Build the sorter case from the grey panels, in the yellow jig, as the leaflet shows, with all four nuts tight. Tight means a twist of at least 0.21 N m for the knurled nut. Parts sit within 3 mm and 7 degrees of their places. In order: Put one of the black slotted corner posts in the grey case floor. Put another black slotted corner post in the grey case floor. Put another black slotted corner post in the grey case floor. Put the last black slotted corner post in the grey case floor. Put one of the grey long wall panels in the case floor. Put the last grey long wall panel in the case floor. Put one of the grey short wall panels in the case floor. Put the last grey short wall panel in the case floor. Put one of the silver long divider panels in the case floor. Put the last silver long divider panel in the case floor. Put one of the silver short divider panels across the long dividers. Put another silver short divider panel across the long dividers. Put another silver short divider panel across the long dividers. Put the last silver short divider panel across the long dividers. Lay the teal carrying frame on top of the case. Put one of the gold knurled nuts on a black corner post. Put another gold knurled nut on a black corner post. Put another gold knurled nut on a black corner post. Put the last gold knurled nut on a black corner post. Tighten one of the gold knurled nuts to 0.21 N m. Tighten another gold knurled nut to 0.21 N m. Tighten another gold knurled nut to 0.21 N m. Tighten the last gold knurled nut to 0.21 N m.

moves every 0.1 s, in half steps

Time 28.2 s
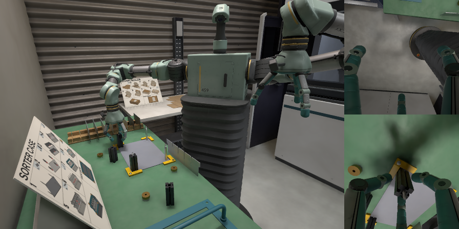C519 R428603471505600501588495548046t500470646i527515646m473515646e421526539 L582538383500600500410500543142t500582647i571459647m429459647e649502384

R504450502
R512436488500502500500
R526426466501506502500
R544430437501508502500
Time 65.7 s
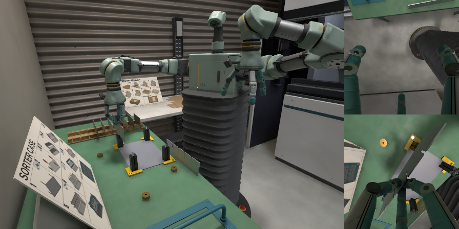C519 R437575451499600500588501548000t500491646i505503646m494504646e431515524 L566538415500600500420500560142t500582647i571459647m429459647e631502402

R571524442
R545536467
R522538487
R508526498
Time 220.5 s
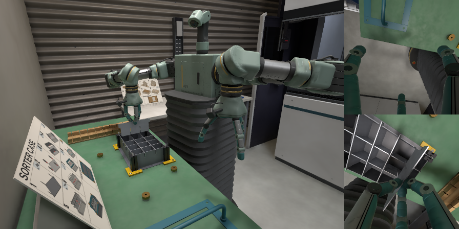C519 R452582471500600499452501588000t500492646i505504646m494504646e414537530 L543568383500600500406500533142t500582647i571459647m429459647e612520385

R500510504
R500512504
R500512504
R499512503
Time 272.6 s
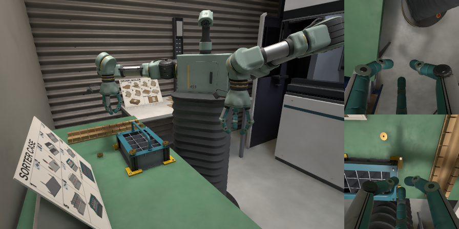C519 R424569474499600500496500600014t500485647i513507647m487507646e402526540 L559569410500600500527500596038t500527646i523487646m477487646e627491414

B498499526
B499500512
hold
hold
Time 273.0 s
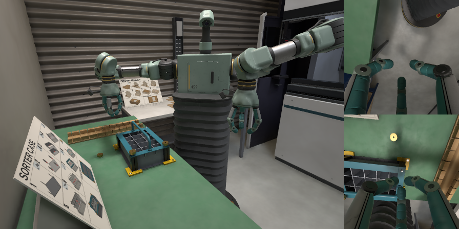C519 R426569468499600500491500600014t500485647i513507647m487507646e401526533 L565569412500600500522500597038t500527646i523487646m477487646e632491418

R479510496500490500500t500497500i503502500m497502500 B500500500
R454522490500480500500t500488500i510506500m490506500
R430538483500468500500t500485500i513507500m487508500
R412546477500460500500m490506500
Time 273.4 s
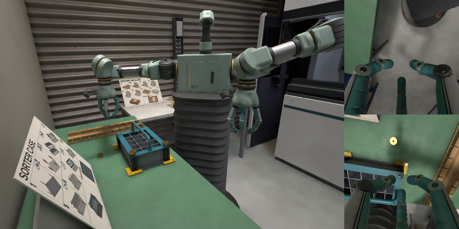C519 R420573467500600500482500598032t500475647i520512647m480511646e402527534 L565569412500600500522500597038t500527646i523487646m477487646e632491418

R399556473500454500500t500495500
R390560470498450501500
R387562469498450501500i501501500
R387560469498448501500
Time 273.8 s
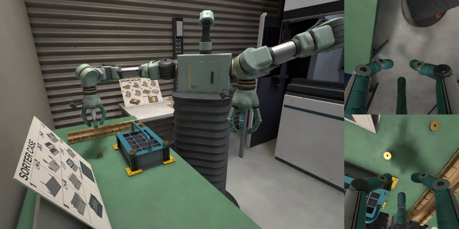C519 R403582462501600500457500590044t500470647i526515647m474515646e402529533 L564569412500600500522500597038t500527646i523487646m477487646e632491418

R386558472498448501500
R384556473498448501500
R384558473499448503500
R386560472499450503500
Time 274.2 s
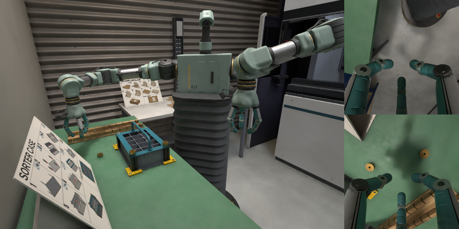C519 R384592457501600500433501574044t500470647i526515647m474515646e402532526 L564569412500600500522500597038t500527646i523487646m477487646e632491418

R400560472499454503500
R419556476498460501500
R443550482499470503500
R465540488499480503500
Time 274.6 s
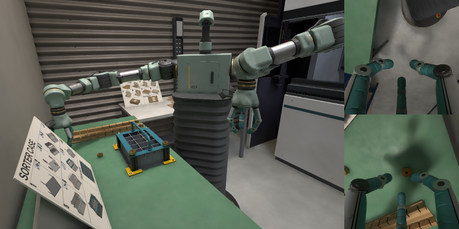C519 R369602453501600500417501556044t500470647i526515647m474515646e403536515 L564569412500600500522500597038t500527646i523487646m477487646e632491418

R484526496
hold
R500502500498498501500
hold
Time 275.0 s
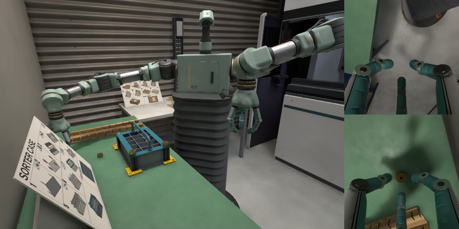C519 R367606453501600500415501552044t500470647i526515647m474515646e404537512 L564569412500600500522500597038t500527646i523487646m477487646e632491418

R503496501
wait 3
R504494502
hold
R504494500
hold
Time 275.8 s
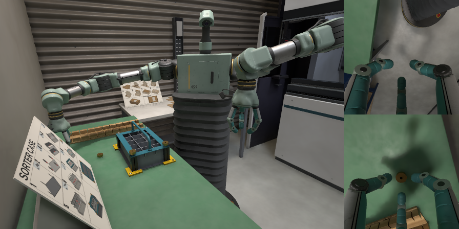C519 R367606452501600499415501552044t500470647i526515647m474515646e404537512 L564569412500600500522500597038t500527646i523487646m477487646e632491418

hold
hold
hold
R505508504500498500500
R506520506501494502500
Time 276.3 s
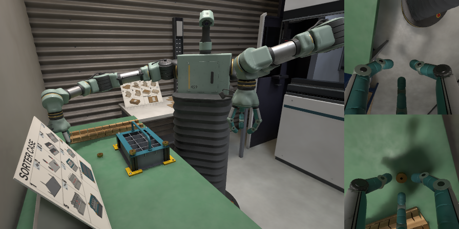C519 R367607452501600500414501552044t500470647i526515647m474515646e404538512 L564569412500600500522500597038t500527646i523487646m477487646e632491418

R507532508
R506536506501494502500
R506534506
R503528505
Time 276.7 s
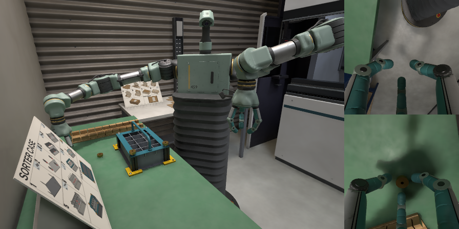C519 R368613453500600500413500549044t500470647i526515647m474515646e404540512 L564569412500600500522500597038t500527646i523487646m477487646e632491418

hold
R501506502
hold
hold
hold
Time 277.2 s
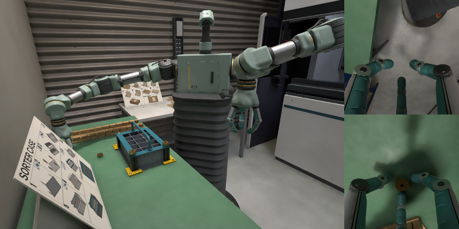C519 R367615453500600500413500549044t500470647i526515647m474515646e405541512 L564569412500600500522500597038t500527646i523487646m477487646e632491418

Rt500505500i496498500m503498500
Rt500513500i489494500m510494500
Ri489494500
Rt500504498i494497498m505497498
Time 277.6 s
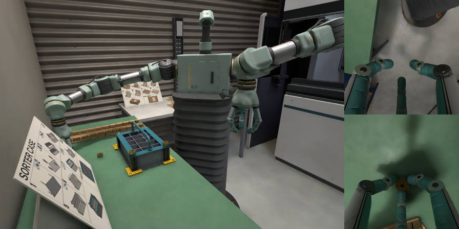C519 R367615453500600500413500549025t500481647i518511647m482510647e405541512 L564569412500600500522500597038t500527646i523487646m477487646e632491418

Rt500512495i485491492m515492493
Rt500519490i477486485m523487486
R504496502t500521489i475485484m524487485
Rt500514493i481489489m516491491
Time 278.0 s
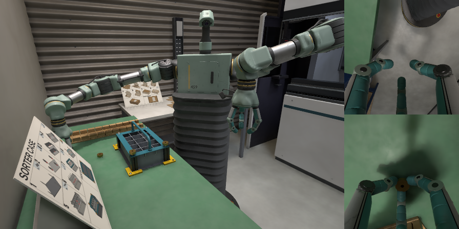C519 R367615453500600500413500549020t500483645i517510646m484508645e405541512 L564569412500600500522500597038t500527646i523487646m477487646e632491418

Rt500513494i482489490m515492492
hold
hold
R503484501
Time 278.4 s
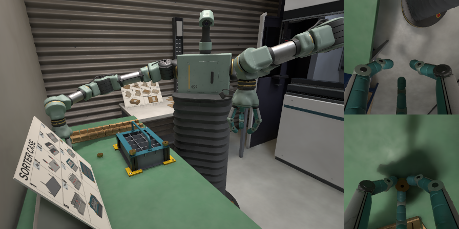C519 R367615453500600500413500549021t500483646i517510646m484509645e405541512 L564569412500600500522500597038t500527646i523487646m477487646e632491418

R505468501
R523444507500496500500
R547426517500490500500
R578422526500482500500
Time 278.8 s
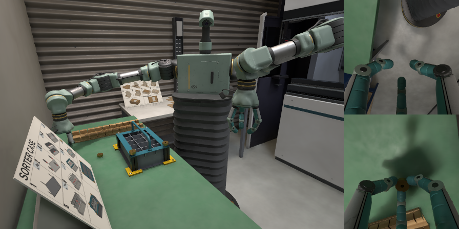C519 R371607454500600500411500546021t500483646i517510646m484509645e403538516 L564569412500600500522500597038t500527646i523487646m477487646e632491418

R598428533500478500500t500514493i481488489m517492491
R612442537500476500500t500516492i478486487m519490490
R617452538499476498500t500518490i476485484m521489487
R620458539501474497500t500519489i475485483m522488486
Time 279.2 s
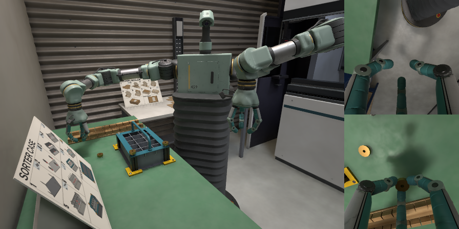C519 R389597460499600500406499534020t500483645i517510646m485508645e402532528 L565569412500600500522500597038t500527646i523487646m477487646e632491418

R623460539501474497500
R624462538501474497500t500519490
R626460537501474497500
R626462537499474498500
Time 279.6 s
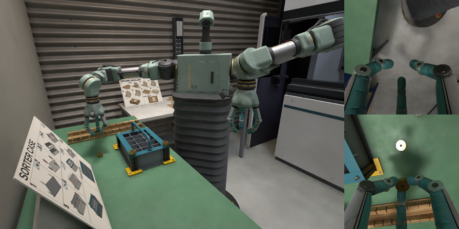C519 R408591466500600500402500520020t500483645i517510646m485508645e402529536 L564569412500600500522500597038t500527646i523487646m477487646e632491418

R624464538500474500500
R613474536500476500500
R597486531502480499500
R569504522501486497500
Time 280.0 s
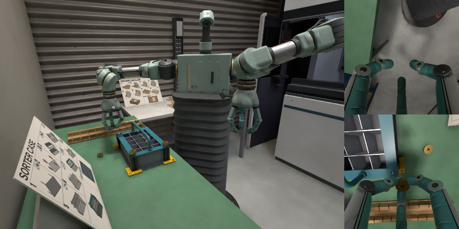C519 R426588472499600500400499507020t500483645i517510646m485508645e402528538 L565569412500600500522500597038t500527646i523487646m477487646e632491418

R543516514i475483483m523489486
R520516507t500513494i482487489m516493492
Rt500512494m515494492
R504502502
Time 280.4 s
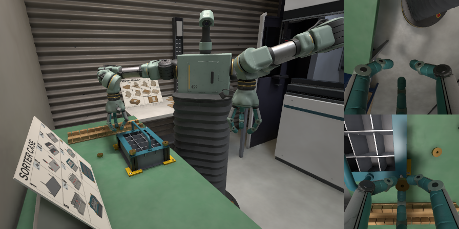C519 R429591473500600500400500505021t500483646i517509646m485509645e402529538 L564569412500600500522500597038t500527646i523487646m477487646e632491418

hold
hold
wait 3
R500498500
hold
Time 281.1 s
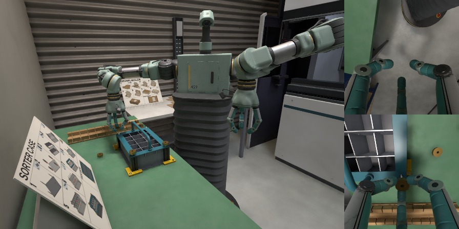C519 R429591473501600500400501505021t500482646i517509646m485509645e402529538 L564569412500600500522500597038t500527646i523487646m477487646e632491418

hold
R501498502
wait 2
R503500501
R505504501
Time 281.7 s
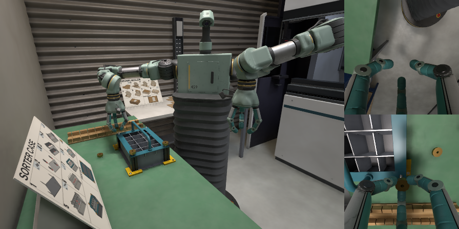C519 R429591473501600500400501505021t500482646i517509646m485509645e402529538 L564569412500600500522500597038t500527646i523487646m477487646e632491418

R507508500501500502500
R509510499
R507510500
R505508501
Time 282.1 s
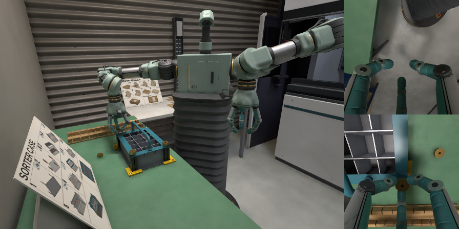C519 R430593472500600500400500505021t500482646i517509646m485509645e402530537 L564569412500600500522500597038t500527646i523487646m477487646e632491418

R503506501
R503504501
R503504501
R503504501t501513494i481489489m514493493
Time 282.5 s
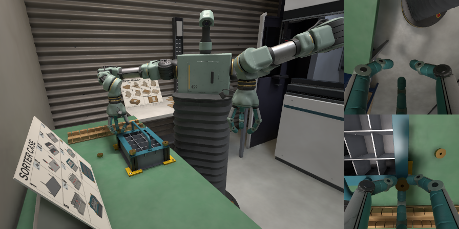C519 R430594472500600500400500505021t500482646i517509646m485509645e402530537 L564569412500600500522500597038t500527646i523487646m477487646e632491418

R503504501
R503504501
Rt501514494i481488489m516492492
R503502501t501516492i479486487m518491490
R503496501t501518491i476484484m521489487
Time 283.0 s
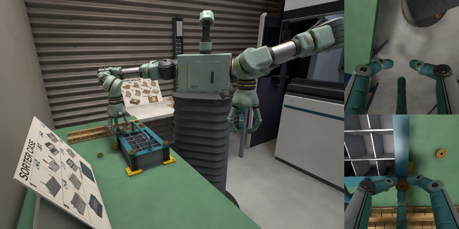C519 R430595473500600500400500505020t500483646i517510646m484509645e402531537 L565569412500600500522500597038t500527646i523487646m477487646e632491418

Rt501518491
Rt501518491
Rt501517491
hold
Rt501517491
R503498501498512501500t501512494i481488489m515493493
R502500499498538501500t501512494
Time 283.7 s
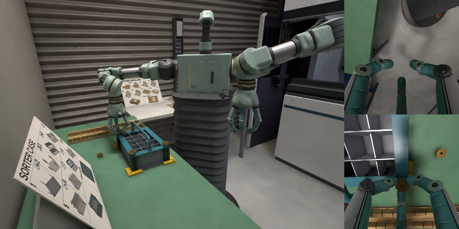C519 R430595472500600500400500508021t500483646i517510646m484509645e402531537 L564569412500600500522500597038t500527646i523487646m477487646e632491418

R502500499500570500500t501512494
R503500501500602500500t501514493i480487488m517492491
R503500501500622500500t501516492i478485486m519491489
R503500501501634502500t501518490i475484483m521489487
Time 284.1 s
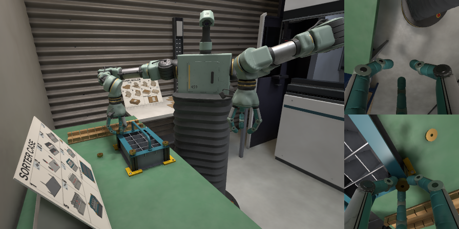C519 R430595472500600500419500559021t500483646i517510646m484509645e402531537 L565569412500600500522500597038t500527646i523487646m477487646e632491418

R503500501501638502500t501519490i474484482m522489486
R503500501500640500500t501518490
R501500502500640500500t501518490i475484483
R501500502500640500500t501518490m521489487
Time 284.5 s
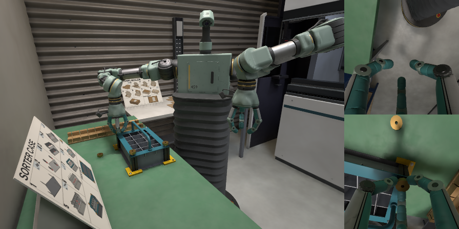C519 R430595471500600500484500599020t500483645i517509646m485509645e402533536 L565569412500600500522500597038t500527646i523487646m477487646e632491418

R502500503500640500500t501518490
R502500503501640502500t501518490
R502500503500640500500t501518490i474485483
R502500503500640500500t501518490
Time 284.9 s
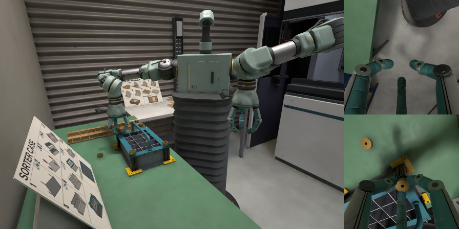C519 R429595471500600500559500581020t500483645i517509646m485509645e402534536 L565570412500600500522500597038t500527646i523487646m477487646e632491418

R502500503500642500500t501519490m520489488
R505500504500642500500t501519490
R505500504502640499500t501519490
R505500504500640500500t501519490i473484482e501508497
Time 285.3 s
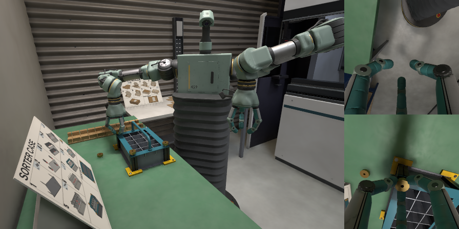C519 R428595471500600500599500515020t500483645i517509646m485508645e402535537 L564569412500600500522500597038t500527646i523487646m477487646e632491418

R506500503500640500500t501519490
R506498503500640500500t501519490
R506498503500640500500t501519490
R506498503500640500500t501519490m521491488
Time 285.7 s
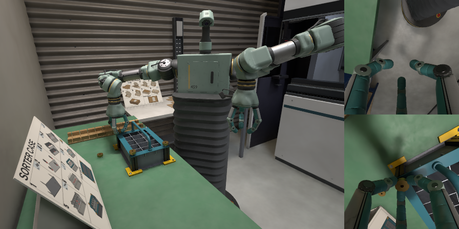C519 R428595472500600500581500441020t500483646i517509646m484508645e403536537 L564569412500600500522500597038t500527646i523487646m477487646e632491418

R506498503500640500500t501519490
R505500501500638500500t501519490
R507500500499616498500t501519490
R507498500499574498500t502519490
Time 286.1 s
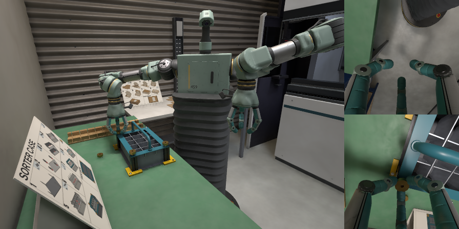C519 R429595473500600500521500402020t500483646i516509646m484508645e403538537 L564569412500600500522500597038t500527646i523487646m477487646e632491418

Rt502519490
R507498500500512500500t501519490
Rt501519490
Rt502519490m521491488
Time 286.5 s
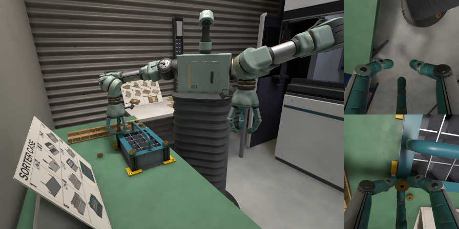C519 R429595473500600500511500401020t500483646i516509646m484508645e403539537 L564569412500600500522500597038t500527646i523487646m477487646e632491418

Rt501519490
R503496501500500500500t501519490
Rt501519490
Rt501519489i475484482m521492488
Rt501519490i475484483
R503496501500500500500t501519490
Rt501519490
Rt502519490
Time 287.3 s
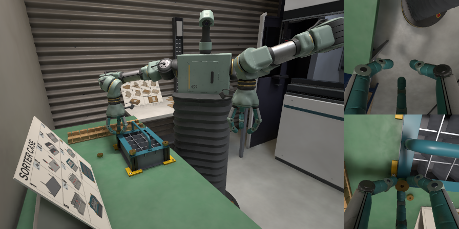C519 R429595473500600501510501401020t500483646i517509646m484508645e403539537 L564569412500600500522500597038t500527646i523487646m477487646e632491418

Rt502519490i475484483
Rt501518490i476485484m520492489
Rt501509496i488492494m510496496
Rt500499500i500500501m500500501
Rt500498500i501501500m499501500
Rt500498500i502501500m498501500
Rt500497499i503502499m497502499
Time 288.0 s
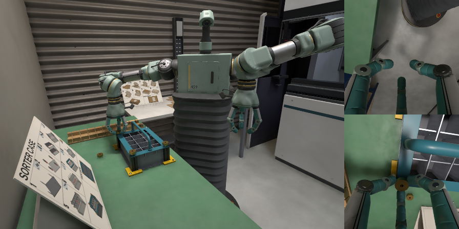C519 R429595473500600501511501401026t500479646i519510646m482509646e403539537 L564569412500600500522500597038t500527646i523487646m477487646e632491418

Rt500495500i504503500m495504500
R502498503t500494500
Rt500496501m497503501
hold
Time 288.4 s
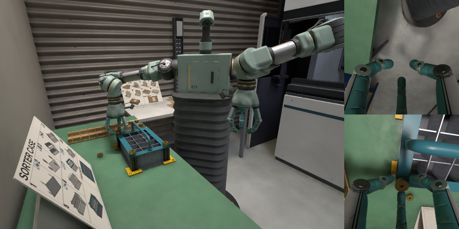C519 R429595473500600501511501401036t500473647i522513646m477513646e403538537 L564569412500600500522500597038t500527646i523487646m477487646e632491418

Rm499501501
R503492501i501501500
R505482501500498500500
R509462495500494500500
R513438486500492500500
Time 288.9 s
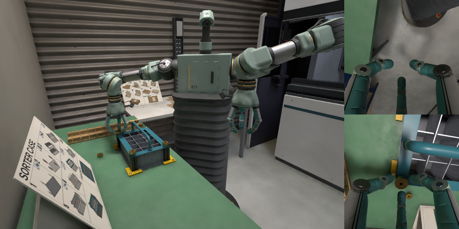C519 R429592472500600501512501401038t500473647i523514646m477513647e403538537 L564569412500600500522500597038t500527646i523487646m477487646e632491418

R524432463498482501500
R540442433500472500500
R555460408500462500500
R565478390500456500500
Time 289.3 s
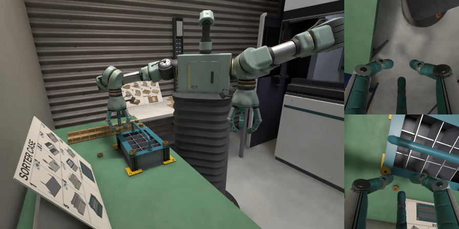C519 R435584461500600500528500404038t500473647i523514646m477513647e403540524 L564569412500600500522500597038t500527646i523487646m477487646e632491418

R569488381500454500500
R571494380500452500500
R568496379498452501500e541488360
R568498379498452501500e546482369
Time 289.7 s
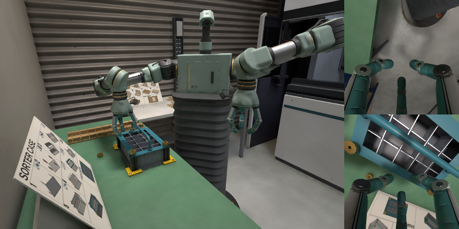C519 R446583441500600501552501415038t500473647i523514646m477513647e408542500 L565570411500600500522500597038t500527646i523487646m477487646e632491418

R567498380498454501500
R567498380498454501500
R567498380498454501500
R567500380497452499500
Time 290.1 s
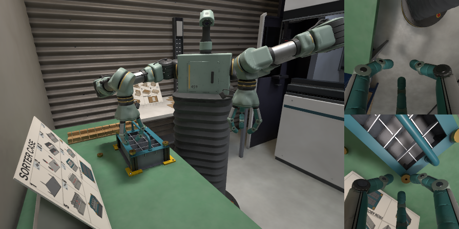C519 R457583421500600501573501431038t500473647i523514646m477513647e417539480 L565570411500600500522500597038t500527646i523487646m477487646e632490418

R568500382497452499500
R569500383497452499500
R569500383498454501500
R569498383498454501500
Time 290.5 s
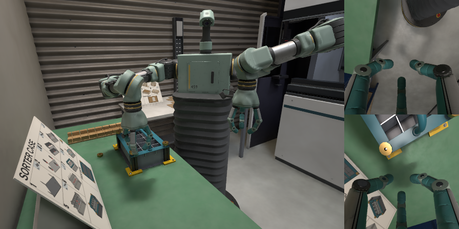C519 R467584401500600501588500453038t500473647i523514646m477513647e431535463 L565570411500600500522500597038t500527646i523487646m477487646e632490418

R562500392498456501500
R553500404497462499500
R540500426497468499500
R529500446497476499500
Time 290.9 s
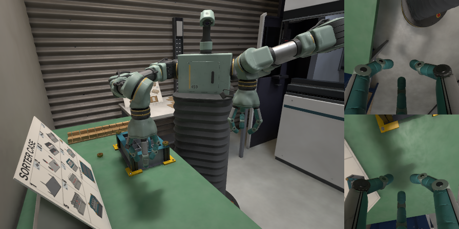C519 R476584385500600501596500473038t500473647i523514646m477513647e447531451 L565570411500600500522500597038t500527646i523487646m477487646e632490418

R518500467
R509498483498492501500
hold
hold
